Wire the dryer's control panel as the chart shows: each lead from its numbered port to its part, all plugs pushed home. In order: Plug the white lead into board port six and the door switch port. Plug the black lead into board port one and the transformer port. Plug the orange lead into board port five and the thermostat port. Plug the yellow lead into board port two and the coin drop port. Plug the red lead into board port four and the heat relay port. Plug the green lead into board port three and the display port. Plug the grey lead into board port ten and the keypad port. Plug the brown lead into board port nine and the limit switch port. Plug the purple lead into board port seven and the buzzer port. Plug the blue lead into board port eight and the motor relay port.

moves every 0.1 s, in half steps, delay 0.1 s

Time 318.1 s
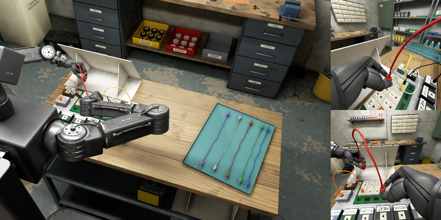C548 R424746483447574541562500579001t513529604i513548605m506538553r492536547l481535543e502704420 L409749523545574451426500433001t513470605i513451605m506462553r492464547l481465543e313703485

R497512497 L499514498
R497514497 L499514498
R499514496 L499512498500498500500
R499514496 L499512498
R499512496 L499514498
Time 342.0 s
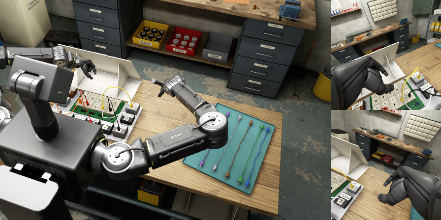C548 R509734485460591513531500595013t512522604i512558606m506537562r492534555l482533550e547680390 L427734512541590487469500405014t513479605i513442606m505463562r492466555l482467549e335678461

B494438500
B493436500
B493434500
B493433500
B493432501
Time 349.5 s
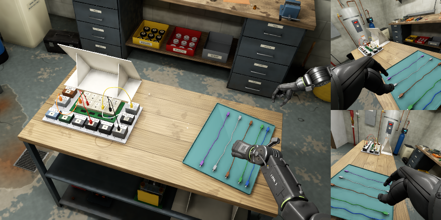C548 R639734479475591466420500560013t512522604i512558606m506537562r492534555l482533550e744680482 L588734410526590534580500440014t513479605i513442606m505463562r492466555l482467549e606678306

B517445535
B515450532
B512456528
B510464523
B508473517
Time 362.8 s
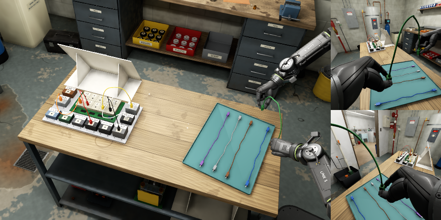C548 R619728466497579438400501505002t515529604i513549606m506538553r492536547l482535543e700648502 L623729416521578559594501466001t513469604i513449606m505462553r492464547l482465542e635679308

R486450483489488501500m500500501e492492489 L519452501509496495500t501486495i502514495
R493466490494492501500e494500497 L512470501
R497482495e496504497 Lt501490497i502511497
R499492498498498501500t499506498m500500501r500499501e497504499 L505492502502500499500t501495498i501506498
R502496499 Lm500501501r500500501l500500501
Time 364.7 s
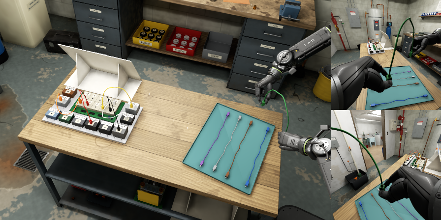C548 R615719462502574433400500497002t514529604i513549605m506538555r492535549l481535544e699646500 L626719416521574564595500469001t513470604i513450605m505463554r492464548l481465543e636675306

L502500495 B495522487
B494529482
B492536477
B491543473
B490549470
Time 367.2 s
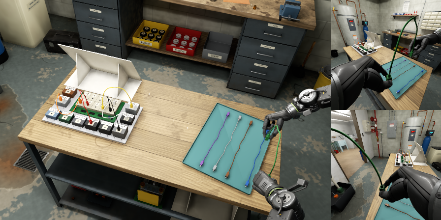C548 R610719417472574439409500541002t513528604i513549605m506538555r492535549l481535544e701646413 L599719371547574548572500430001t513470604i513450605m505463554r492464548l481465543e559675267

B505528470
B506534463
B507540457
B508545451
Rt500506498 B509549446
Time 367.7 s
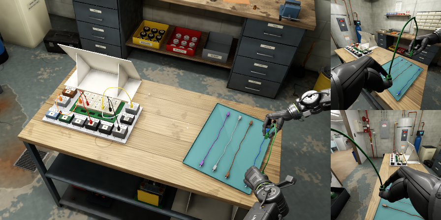C548 R610719419465574443415500552002t513528604i513549605m506538555r492535549l481535544e700646404 L593719374553574542563500422001t513470604i513450605m505463554r492464548l481465543e542675276

B511553442
B512556438
B512559435
B512561433
B513562432
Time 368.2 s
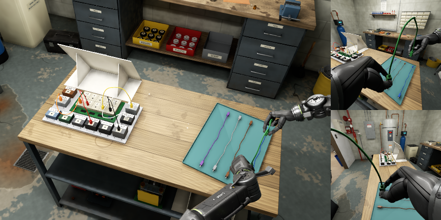C548 R611719422453574452429500570002t513529604i513549605m506538555r492535549l481535544e695646388 L585719383561574529543500410001t513470604i513450605m505463554r492464548l481465543e513675299

B513562432
B513562433
B512561434
B512558436
B511555439
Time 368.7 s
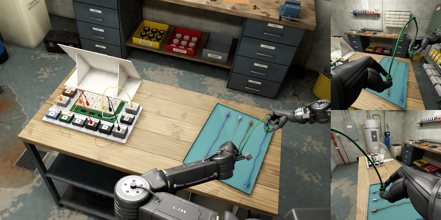C548 R612719426443575466449500586002t512529604i513549605m506538555r492535549l481535544e686646371 L577719395566574513519500402001t513470604i513450605m505463554r492464548l481465543e486675332

B511552442
B510549447
B508544452
B507538458
B506533464
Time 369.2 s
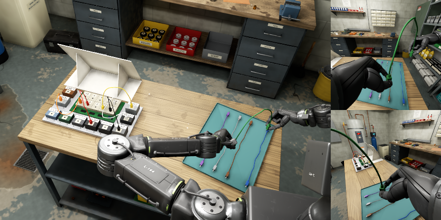C548 R615719429437575479468500595002t512529604i513549605m506538555r492535549l481535544e675646360 L574719406567574498498500400001t513470604i513450605m505463554r492464548l481465543e472675364

B504527471
B503520478
B502513486
B501506493
B500503498
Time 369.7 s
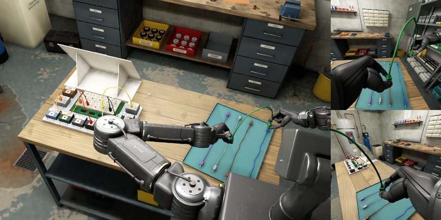C548 R616719430435575485478500598002t512529604i513549605m506538555r492535549l481535544e669646355 L573719411567574491488500401001t513470604i513450605m505463554r492464548l481465543e467675379

B501505501
B501509501
B501514500
B502519500
B503523500
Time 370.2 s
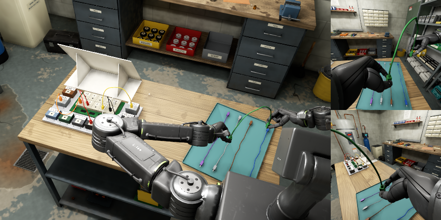C548 R614719431435574485478500598002t512529604i513549605m506538555r492535549l481535544e665646356 L570719412567574491487500401001t513470604i513450605m505463554r492464548l481465543e463675381

B503527500
B503531500
B503535500
B504539500
B504543500
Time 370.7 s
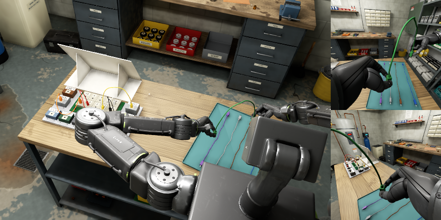C548 R599719437435574485478500598002t512529604i513549605m506538555r492535549l481535544e651646362 L556719419567574491487500401001t513470604i513450605m505463554r492464548l481465543e449675387

B504546501
B505549501
Rt502506498 B506552500
B506555500
B506557500
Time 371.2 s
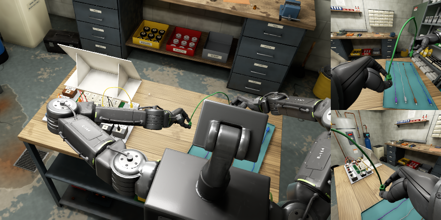C548 R574719448435574485478500598002t513529604i513549605m506538555r492535549l481535544e627646373 L531719429567574491488500401001t513470604i513450605m505463554r492464548l481465543e425675397

B506559500
B506561501
B506563501
B506565500
B506565500
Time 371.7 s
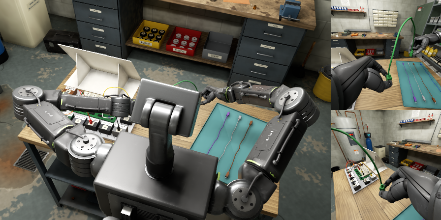C548 R544719461435574485478500597002t514529604i513549605m506538555r492535549l481535544e597646386 L501719442567574492488500401001t513470604i513450605m505463554r492464548l481465543e394675410

B507566500
B507566501
B507566500
B506566500
Rt500506498 B506565500
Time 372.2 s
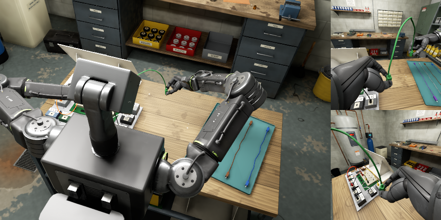C548 R510719475435575485478500597002t514529604i513549605m506538555r492535549l481535544e563646400 L467719456567574491488500401001t513470604i513450605m505463554r492464548l481465543e361675424

B507564501
B507563501
B506562500
B506560500
B506557500
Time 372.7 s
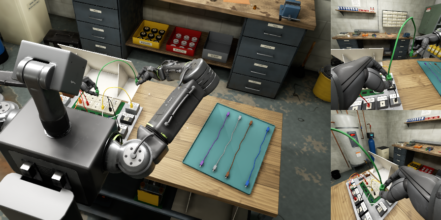C548 R477719489435575485478500597002t513529604i513549605m506538555r492535549l481535544e531646414 L434719470567574492488500401001t513470604i513450605m505463554r492464548l481465543e328675438

B505555500
B505552501
B505549501
B505546500
B504543500
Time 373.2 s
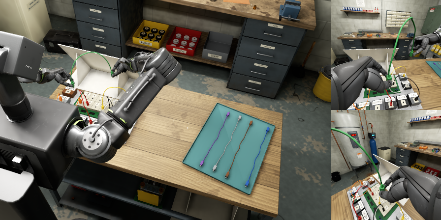C548 R450719500435575485477500597002t513529604i513549605m506538555r492535549l481535544e503646425 L406719481567574492488500401001t513470604i513450605m505463554r492464548l481465543e301675449

B504540500
B504536500
B503532500
B503527500
B502523500
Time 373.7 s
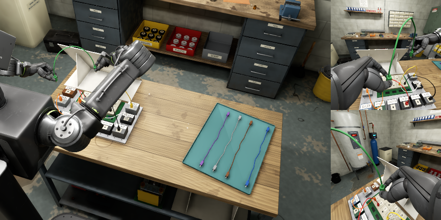C548 R430719508435575485477500597002t513529604i513549605m506538555r492535549l481535544e484646433 L387719489567574492488500401001t513470604i513450605m505463554r492464548l481465543e281675457

B502519500
B501515500
B501510500
B501505500
hold
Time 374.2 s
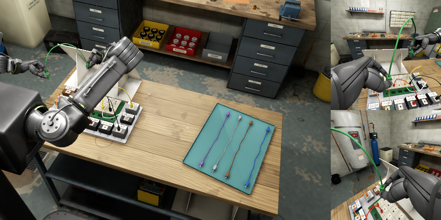C548 R421719512435575485477500597002t513529604i513549605m506538555r492535549l481535544e475646437 L378719493567574492488500401001t513470604i513450605m505463554r492464548l481465543e273675461

hold
Rt499505499
hold
hold
hold
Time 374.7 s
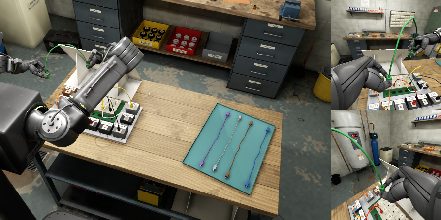C548 R422719512435574485477500597002t512529604i513549605m506538555r492535549l481535544e474646437 L378719493567574492488500401001t513470604i513450605m505463554r492464548l481465543e272675461

hold
Rt502506498
hold
hold
hold
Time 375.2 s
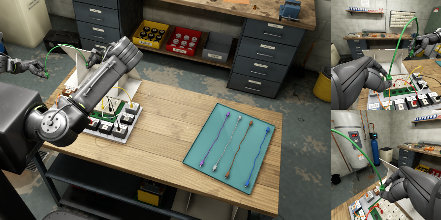C548 R421719512435575485477500597002t513529604i513549605m506538555r492535549l481535544e474646437 L378719493567574492488500401001t513470604i513450605m505463554r492464548l481465543e272675461

hold
hold
R501502498 L501502498
R501514498e497518503 L501514498e502516501
R501532496e497536503 L501532498e502534501
R501550496e499554502 L501550498e502550501
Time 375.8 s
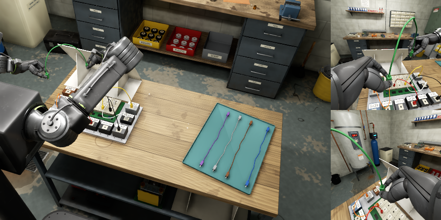C548 R421719512435575485477500597002t513529604i513549605m506538555r492535549l481535544e474646438 L378720493567574492488500401001t513470604i513450605m505463554r492464548l481465543e272676461

R499564498e499566504 L499564498e502560501
R499564498e499566504 L499564498e502560501
R501560498e499562504 L501560498e502558501
R501552498e499556502 L501554496e502554501
R501548496e499554502 L501550496e502552501
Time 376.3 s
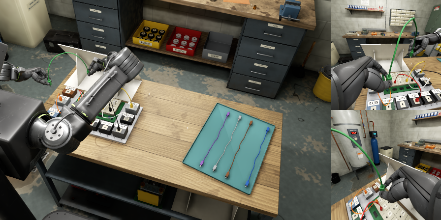C548 R421731512435574485477500597002t513529604i513549605m506538555r492535549l481535544e475658438 L378731493567574492488500401001t513470604i513450605m505463554r492464548l481465543e272687461

R501542496e496548501 L501542496e501548502
R501530496e496536499 L499530498e501538502
hold
hold
L501500496
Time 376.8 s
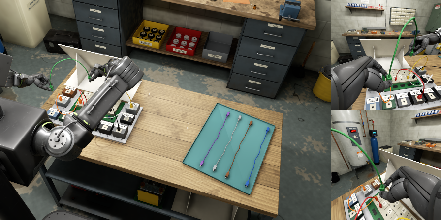C548 R421739512435574485477500597002t513529604i513549605m506538555r492535549l481535544e474666437 L378739493567574492488500401001t513470604i513450605m505463554r492464548l481465543e272695461

hold
hold
hold
R500500500t501508498i502491497 L501500498t501492498i502509497m500500501l501501501
R501504502t501511497i502489496m500500499r500501499 L501504498t501489497i502512496m500499500l501500500
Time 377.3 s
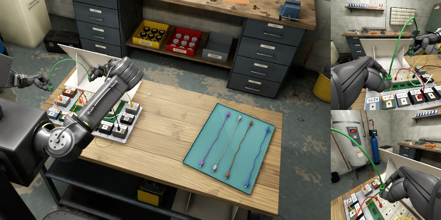C548 R421739512435575485477500597002t513529604i513549605m506538555r492535549l481535544e474666437 L378739493567574492488500401001t513470604i513450605m505463554r492464548l481465543e272696461

R501506504 L501508498
R502510506i501489496m500500498r499501498l501500499e502520506 L501510498m500499499r500500499
R502510508e502522508 L501512498
R504510507e502522508 L501512496m500500499
R504510507e500520506 L501512496
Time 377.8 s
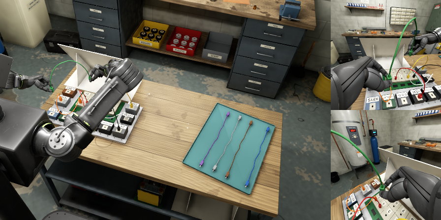C548 R421741514435575485477500597001t513529604i513549605m506538553r491536547l482535543e474668438 L378741493567574492488500401001t513470604i513450605m505462553r492464548l482465543e272696461

R504512505e500520506 L501512496
R502510506e498520507 L501512496
R502510508e498520507 L501512498
R502510508 L503512497
R502510508 L503512495
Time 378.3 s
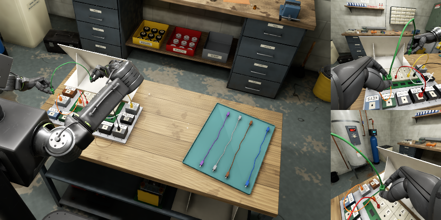C548 R422743516435575485477500597001t513529604i513549605m506538553r491536547l482535543e475671439 L378744493567574492488500401001t513470604i513450605m505462553r492464547l482465543e273698461

R504510505 L503512495
R504510505 L501512496
R502510506 L501512496
R502510508 L501514496
R502510508 L503514495
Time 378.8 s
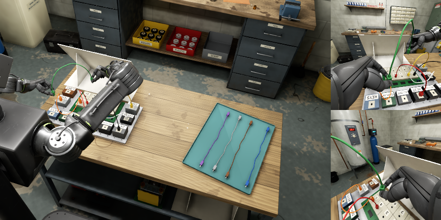C548 R422745517435574485477500597001t513529604i513549605m506538553r491536547l482535543e474674440 L378746492567574492488500401001t513470604i513450605m505462553r492464547l482465543e273699462

R502510508e498522507 L503512495
R504510507 L503512495
R504510507 L503512495
R504512505 L503514495
R502512506 L501512496
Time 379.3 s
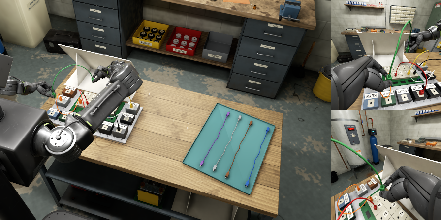C548 R423747519435574485477500597001t513529604i513549605m506538553r491536547l482535543e473677442 L379749492567574492488500401001t513470604i513450605m505462553r492464547l482465543e274700462

R502510506 L501512496
R502510506 L501512496
R502510506 L503514497
R502510506e497524505 L503512497
R502510508 L503512495
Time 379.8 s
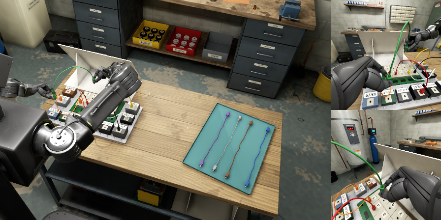C548 R423750521435574485477500597001t513529604i513549605m506538553r491536547l482535543e472680443 L379752492567574492488500401001t513470604i513450605m505462553r492464547l482465543e274702462

R504512505 L503512495
R504512505 L503512495
R503512503 L503514495501502502500
R501514502 L503514495
R502514501 L501514498
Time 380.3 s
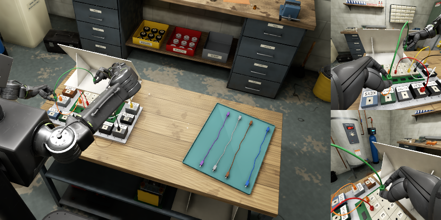C548 R424752523435574485477500597001t513529604i513549605m506538553r491536547l482535543e472684444 L380755491567574491488500401001t513470604i513450605m505462553r492464547l482465543e275703462

R502514501500502500500 L501512498
R502514501t502511496 L501512498
R502514501 L503512495
R502514501 L503512495
R502514501 L503512495
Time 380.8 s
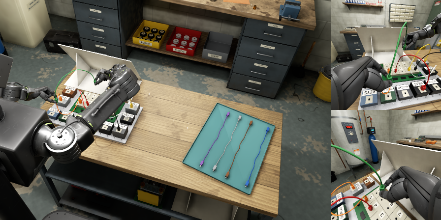C548 R424756524435574485478500598001t513529604i513549605m506538553r491536547l482535543e471687444 L380757491566574491487500401001t513470604i513450605m505462553r492464547l482465543e276705463

R502514501 L503512497t502489496r500499499l500500499
R502514501 L503512497
R502514499 L503512497
R500514500 L501512496
R499514498 L501512496
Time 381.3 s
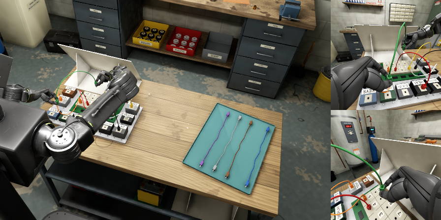C548 R424759524435574485478500598001t513529604i513549605m506538553r491536547l482535543e470690445 L380760491566574491487500401001t513469604i513450605m505462553r492464547l482465542e276707463

R499514498 L503512495
R501514498 L503512495
R502514499 L503512497
R502514499 L503512497
R501514498 L503514495e506502505
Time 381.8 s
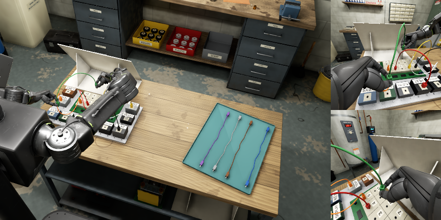C548 R424762525435574485478500598001t513529604i513549605m506538553r491536547l482535543e469692446 L381763490566574491487500401001t513469604i513450605m505462553r492464547l482465542e277708463

R501514498 L501512496
R501512498 L501512496
R501514496 L501514496
R501514496 L503514495
R501514496 L503512495
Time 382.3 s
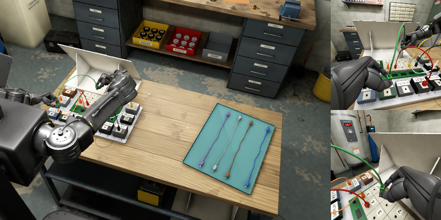C548 R425765525435574485478500598001t513529604i513549605m506538553r491536547l482535543e468695446 L381765490566574491487500401001t513469604i513450605m505462553r492464547l482465542e278709463

R501512496 L503512495
R499512496 L501512498
R499514496 L501512498
R499514496 L501512498
R498514494 L503514495
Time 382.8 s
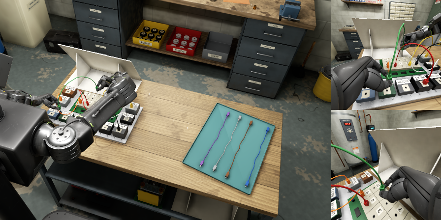C548 R424768525435574485478500598001t513529604i513549605m506538553r491536547l482535543e468697446 L381768490566574491487500401001t513469604i513450605m505462553r492464547l482465542e278711463

R500512492 L503514495
R499512490 L501512496
R499512490 L501512498
R496512489 L501512498
R496512489 L501512498
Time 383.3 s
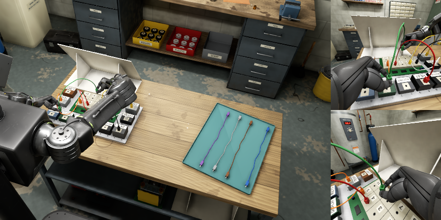C548 R424771524435574485478500598001t513529604i513549605m506538553r491536547l482535543e468699446 L381771490566574491487500401001t513469604i513450605m505462553r492464547l482465542e279712463

R496510489 L501512496
R498510488 L501512496
R498510488 L501512496
R499512490 L499512498
R498512488 L499512498
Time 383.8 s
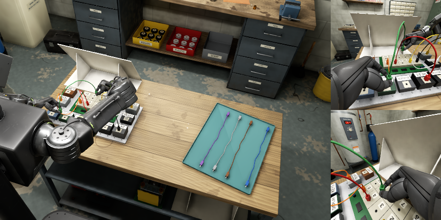C548 R423773522435574485478500598001t513529604i513549605m506538553r491536547l482535543e468700445 L381774489566574491487500401001t513469604i513450605m505462553r492464547l482465542e280714463

R498512488 L499512498
R498510486 L499512498
R496510487 L500512500
R496510487 L500512500
R496510487 L500514500
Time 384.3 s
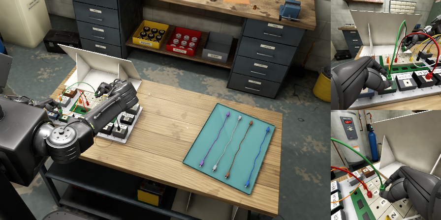C548 R423776520435574485478500598001t513529604i513549605m506538553r491536547l482535543e469702444 L381776490566574491487500401001t513469604i513450605m505462553r492464547l482465542e280716463

R498510486 L502514499
R498510486 L501512498
R498510486 L501512498t500489496
R498510488 L500512500e506502506
R498510488 L501510504
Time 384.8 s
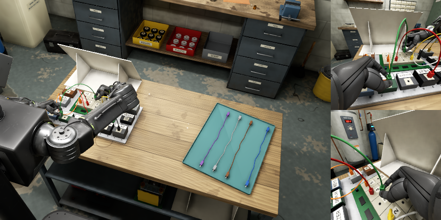C548 R422778518435574485478500598001t513529604i513549605m506538553r491536547l482535543e470703444 L381779490566574491487500401001t513469604i513450605m505462553r492464547l482465542e281717463

R496510489 L502508506
R496512489 L504506507
R496512489 L504506507
R496512489 L504506507
R498510488 L505508509
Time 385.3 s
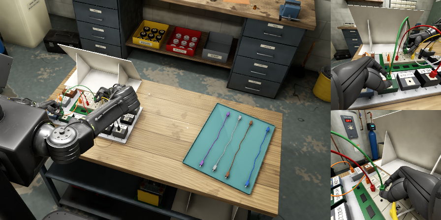C548 R422781516435574485478500598001t513529604i513549605m506538553r491536547l482535543e471704443 L382781491566574491487500401001t513469604i513450605m505462553r492464547l482465542e282718464

R498510488 L505508509
R499508490 L504506507
hold
hold
hold
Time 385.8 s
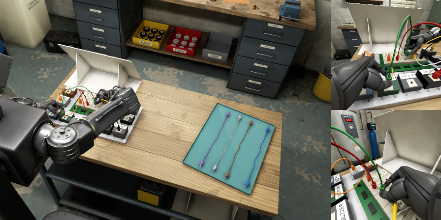C548 R421783515435574485478500598001t513529604i513549605m506538553r491536547l482535543e471706442 L383782493566574491487500401001t513469604i513450605m505462553r492464547l482465542e283718464

hold
L501500498501500498500
L501504498505500494500
L501506498505500490500
L499508498507500489500
L499508498505500490500
L499508498
